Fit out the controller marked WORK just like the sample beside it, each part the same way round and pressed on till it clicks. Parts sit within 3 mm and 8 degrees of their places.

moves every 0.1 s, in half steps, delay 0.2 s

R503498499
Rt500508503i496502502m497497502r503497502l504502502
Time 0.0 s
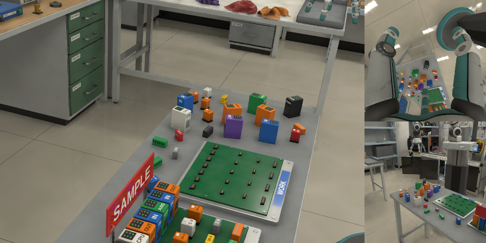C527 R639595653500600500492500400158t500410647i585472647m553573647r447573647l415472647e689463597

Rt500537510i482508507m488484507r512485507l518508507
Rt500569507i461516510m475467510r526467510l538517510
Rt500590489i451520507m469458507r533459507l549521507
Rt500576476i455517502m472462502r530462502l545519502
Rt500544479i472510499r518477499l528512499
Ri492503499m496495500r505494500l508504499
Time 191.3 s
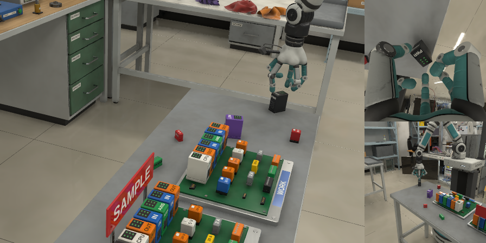C527 R602654625500600499587500550057t500443647i526491609m516521646r485522646l475492608e636506580

R497520503
R500530500
R500528500502500501500
R503522499
R503512499
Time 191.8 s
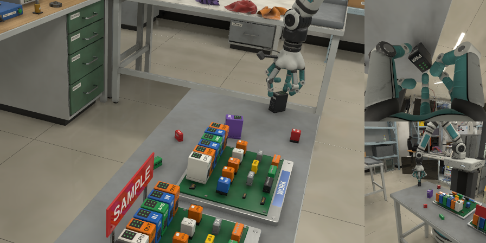C527 R601659625500600499587500550057t500443647i526491609m516522646r485522646l475492608e634509583

hold
hold
Rt500508500m498497500r502497500
hold
Rm498497500r502497500
Rm498497500r502497500
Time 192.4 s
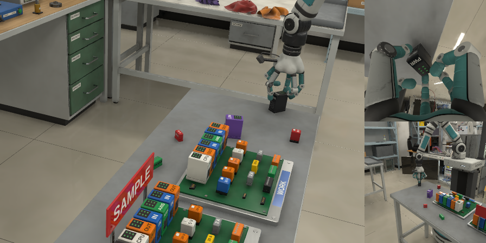C527 R601661625500600500587500550053t500447647i526491609m515520646r485521647l475492608e632510585

Rm498497500r502497500
Rm498497500r502497500
Rm498497500r502497500
Rm497497500r502496500
Rt500502500r502496500
Rt500503500m497497500r503495499
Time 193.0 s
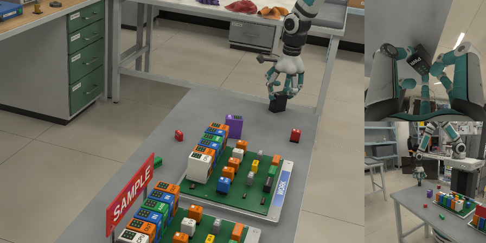C527 R601661625500600500587500550044t500450647i526491609m512517647r488517647l475492608e632510585

Rt500504499m497496499r503495498
Rt500505499m498495498r503496497
Rt500506498m499497498r501498498
R500496500t500508498m501499499r500500499
R501490498500498500500
R497478492500496500500
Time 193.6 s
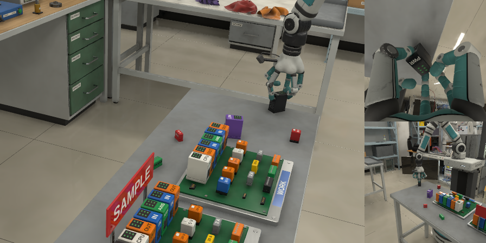C527 R601661625500600500587500550041t500450647i526491609m510514647r490515647l475492608e632510585

R488464482500492500500
R473448461500478500500
R458440439500464500500
R447444424500458500500
R443450418500456500500
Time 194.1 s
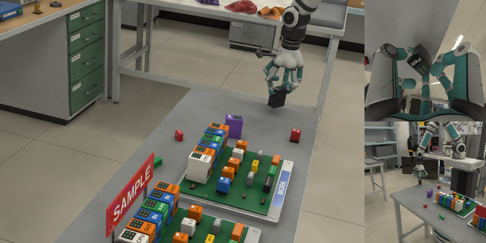C527 R597654621500600500582500558043t500452646i526491609m511517648r489517647l475492608e634506578

R442458415498454499500
R441464413497454501500
R442468411497456501500
R442472411497456501500
R438474409499456502500
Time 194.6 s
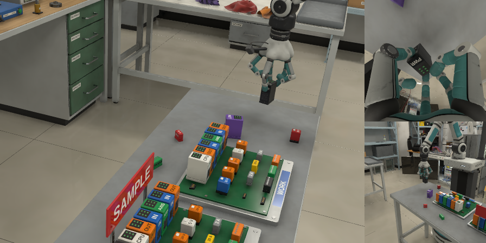C527 R581641598500600501550499586043t500452646i526491609m511517648r489517647l475492608e636500562

R439478407497456501500
R442482406497456501500
R442484406498456499500
R440484405498456499500
R440486405497456501500
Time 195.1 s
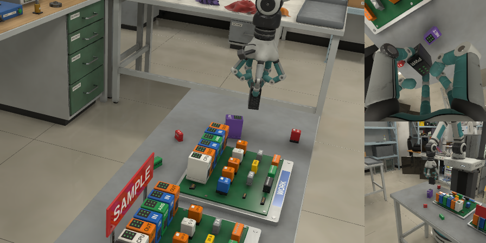C527 R564635572500600501510499599043t500452646i526491609m511517648r489517647l475492608e633499552

R442490406497458501500
R442492406499458502500
R442494404499456502500
R444494405497456501500
R443494407497456501500
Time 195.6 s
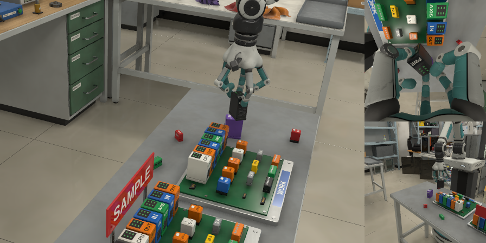C527 R547632546500600501469499595043t500452646i526491609m511517648r489517647l475492608e625503544

R443496407497456501500
R446500406498454499500
R447502404500454500500
R449502405499454502500
R452504408497454501500
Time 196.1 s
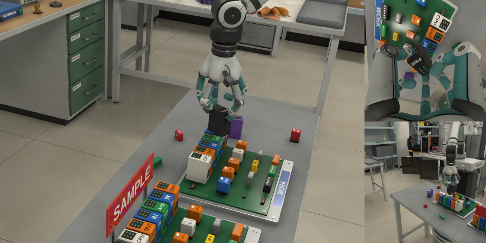C527 R531631519501600500431500573043t500452646i526491609m511517648r489517647l475492608e613510533

R458508419497458501500
R466512432499464502500
R479514452499476502500
R491514475497488501500
R498506490
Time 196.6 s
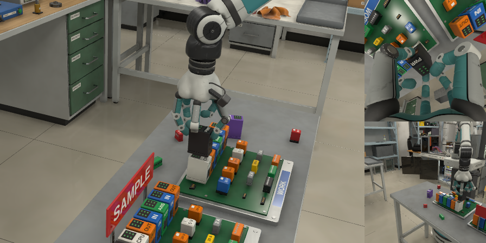C527 R517634495500600500408500539043t500452646i526491609m511517648r489517647l475492608e603522522

hold
hold
R503498503
hold
hold
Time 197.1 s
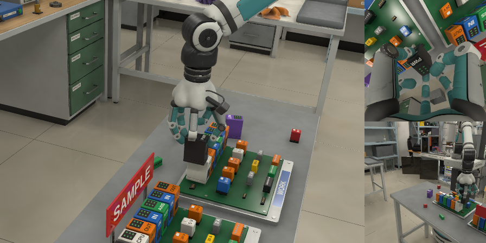C527 R516636491500600499406500534043t500452646i526491609m511517648r489517647l475492608e601524521

hold
R503496503
hold
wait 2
R506500502501500503500
R507506503500502504500
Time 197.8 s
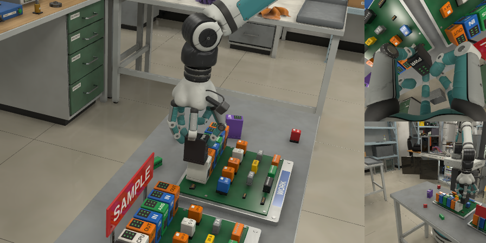C527 R516636491500600499406500534043t500452646i526491609m511517648r489517647l475492608e601524521

R506518502
R504530502
R502544501
R504554502
R504552502
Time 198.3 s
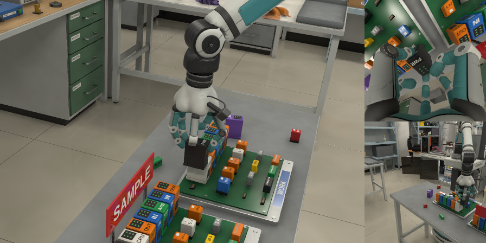C527 R516640492498600500406498535043t500452646i526491609m511517648r489517647l475492608e600525520

R504542502
R502526501
R502516501
R502508501
R504506502
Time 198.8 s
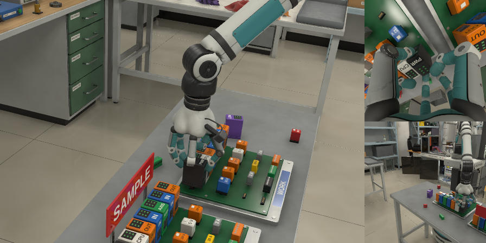C527 R516654492498600500406498535043t500452646i526491609m511517648r489517647l475492608e596531519

hold
hold
hold
Rt500487500m502503500r498503500
Rt500486500
Rt500485500
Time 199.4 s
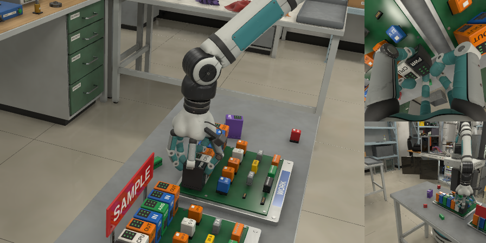C527 R516655492498600500406498535042t500453646i526491609m511517648r489517647l475492608e595532519

Rt500496500m503503500r497503500
Rt500502501
Rt500505501m502502499
R501498503
Rr499500500
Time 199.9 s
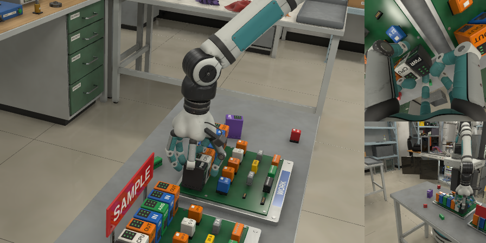C527 R516655492498600500406498535058t500439646i526491609m515520647r486521647l475492608e595532519

hold
hold
R503480503500502500500
R504462510500506500500
R507448531501524503500
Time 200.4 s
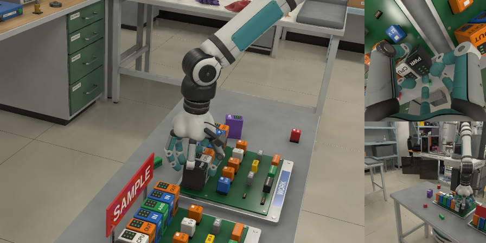C527 R516655492498600500406498535057t500443647i526491609m515522647r485521647l475492608e595532519

R509442551503542503500
R508450564505556504500
R506468570505564504500
R502484572505568504500
R500492574507568505500
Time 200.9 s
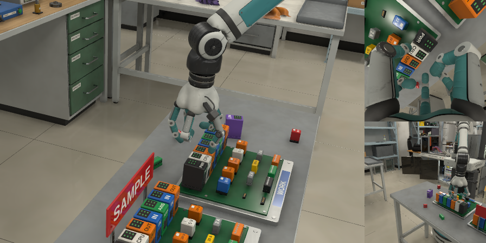C527 R517642504496600503425495566057t500443647i526491609m515522647r485521647l475492608e601523524

R500500574507568503500
R498506573507568503500
R496512572508570501500
R496516572506570500500
R494520571506568500500
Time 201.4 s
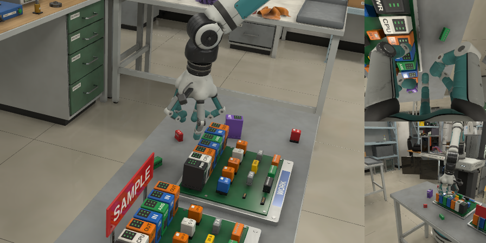C527 R517642524497599512481488598057t500443647i526491609m515522647r485521647l475492608e601521531

R493524569509568499500
R490526565507568499500
R490530565505568498500
R490534565506570496500
R490536561506568496500
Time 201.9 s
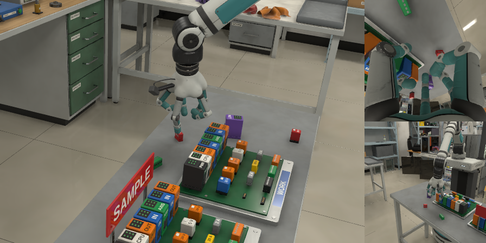C527 R514649544508598516546482587057t500443647i526491609m515522647r485521647l475492608e594528538

R492536551506558496500
R492536540503548497500
R496530524503530499500
R499522513502514501500
R500510506500506500500
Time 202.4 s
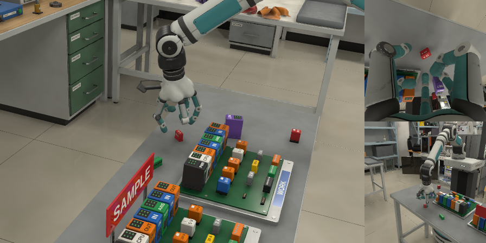C527 R512660557521597512584476549057t500443647i526491609m515522647r485521647l475492608e585543546

hold
hold
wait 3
R503498499
hold
hold
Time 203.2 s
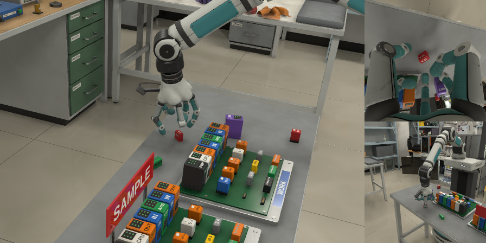C527 R511662558522597511586476545057t500443647i526491609m515522647r485521647l475492608e584546547

hold
Rt500510501m499498500r501498499
Rt500506503
Rt500506502
Rt500508501
Rt500510500
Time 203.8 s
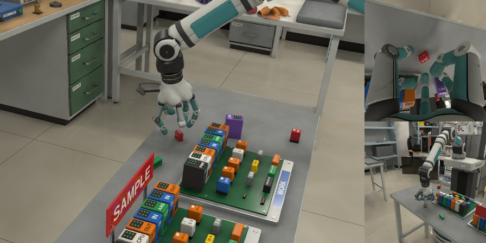C527 R511662558522597511586476546051t500449649i526491609m515520647r486520646l475492608e584546547

Rt500510500
Rt500510500
Rt500510499
Rt500511499
Rt500511498
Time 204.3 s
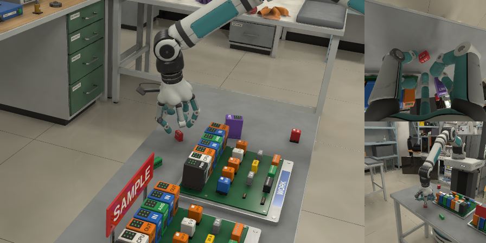C527 R511662558522597511586476546041t500463649i526491609m514520647r486520646l475492608e584546547

Rt500509498
hold
hold
R500502504
R500508506
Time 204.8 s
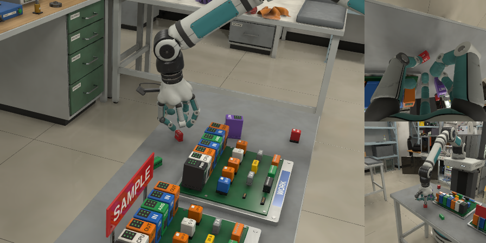C527 R511662558522597511586476546032t500477647i526491609m514520647r486520646l475492608e584546547

R500522504
R501534503
R502534501
R504526502
R504512502
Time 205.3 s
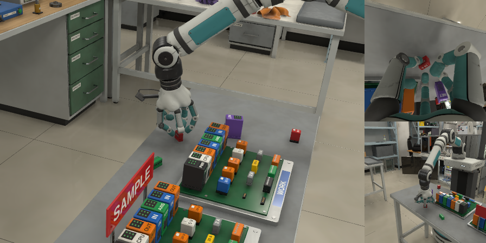C527 R511668559522597511586475545032t500477647i526491609m514520647r486520646l475492608e582550547

hold
R502498501
hold
Rt500505501m498497500r502497500
hold
Rt500505500m498497500r502497500
Rt500505500m498497500r502497500
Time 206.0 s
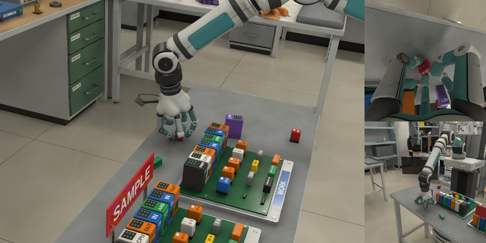C527 R511671559522597511586476546030t500479647i526491609m514519647r486519646l475492608e581552547

Rt500504499m498497500r502497500
Rm498497500r502497500
Rm498497500r502497500
Rm498497500r502497500
Rm498497500r502497500
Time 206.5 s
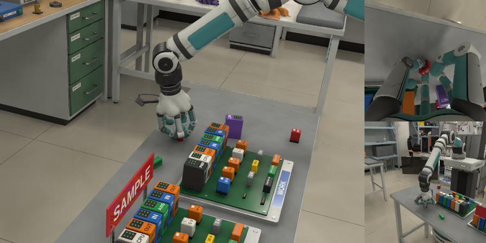C527 R511671559522597511586476546018t500485647i526491609m511515647r489515647l475492608e581552547

Rt500502499m498497500r502497500
Rm497497499r502497500
Rt500503498m496496498r503497499
Rm496495497r503496498
Rt500504498m497495497r503495497
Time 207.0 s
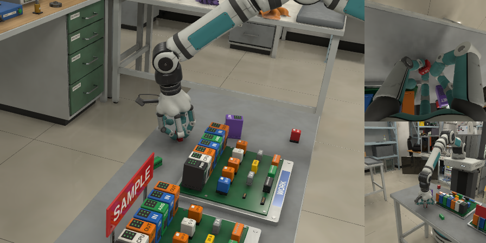C527 R511671559522597511586476546015t500485647i526491609m509513648r491513648l475492608e581552547

R502494501m498495497r502496498
R502488501
R503474499
R507456494500498500500
R516430478500486500500
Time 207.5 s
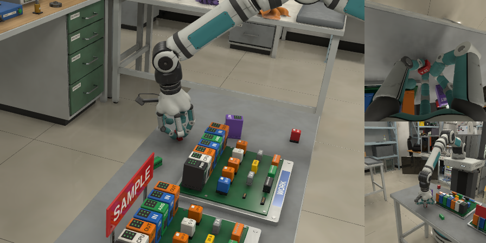C527 R511670559522597511586476546012t500485647i526491609m508511647r492511647l475492608e582551547

R522412462500472500500
R531414446500458500500
R539430434500446500500
R543448429500440500500
R545460430498436499500
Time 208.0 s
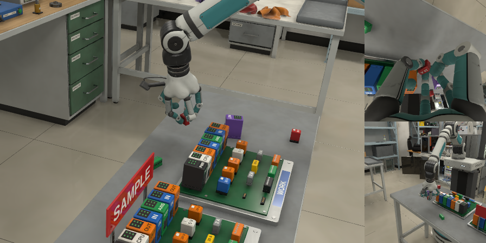C527 R515652551518597515575476562012t500484647i526491609m508511646r492511647l475492608e589535542

R545470430498434499500
R545476428500432500500
R546484426500432500500
R546490426498432499500
R545494428498432499500
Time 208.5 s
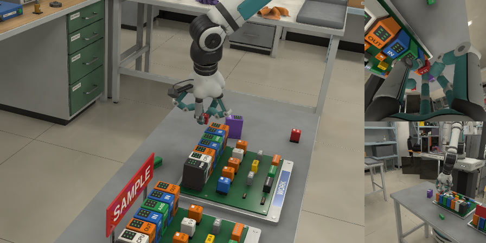C527 R526642530505597523524476594012t500484647i526491609m508511646r492511647l475492608e603519531

R546498431498432499500
R547506429498430499500
R545512428498430499500
R543518429498432499500
R542522431498432499500
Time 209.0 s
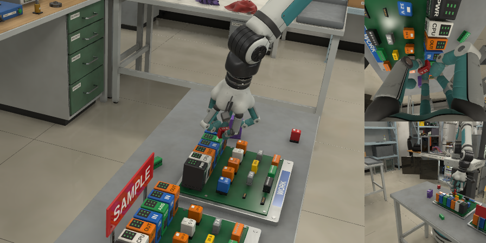C527 R538641510490597521459477588012t500484647i526491609m508511646r492511647l475492608e615511523

R541534433500434500500
R538546436500440500500
R531556446498452499500
R521562459498464499500
R512552477498480499500
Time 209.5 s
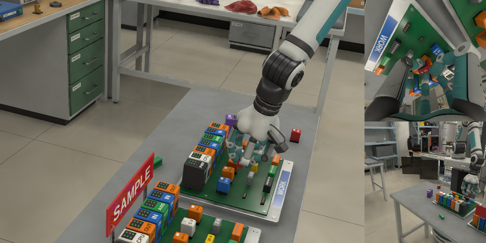C527 R549650490480597512414477546012t500484647i526491609m508511646r492511647l475492608e618511516

R506534492
R504514500
R504502502
hold
hold
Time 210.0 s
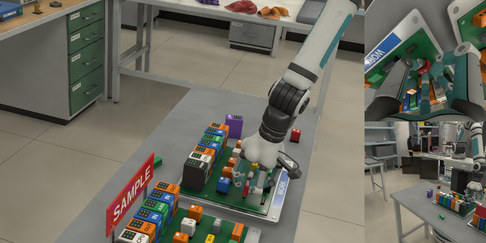C527 R552662483479598507408478531012t500484647i526491609m508511646r492511647l475492608e614517510

R498498504499502491500
R497498503499504482500
R497502501497504486500
R500504500
R502508501
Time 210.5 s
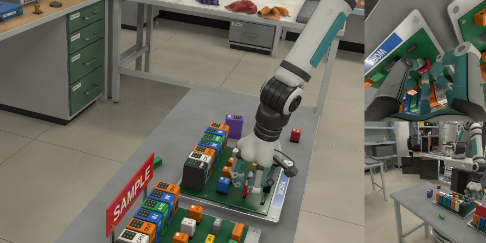C527 R551662483487599507407485533012t500484647i526491609m508511646r492511647l475492608e612518511

R504510502500500500500
R504510502
R502506501
hold
hold
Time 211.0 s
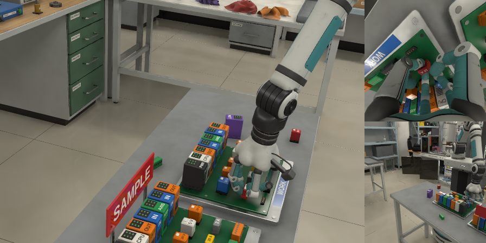C527 R551665483488599506407487534012t500485647i526491609m507511646r492511647l475492608e610520510

Rt500495499m502503500r498503500
hold
hold
Rt500494500m502503500r498503500
Rt500496501m502503500r498503500
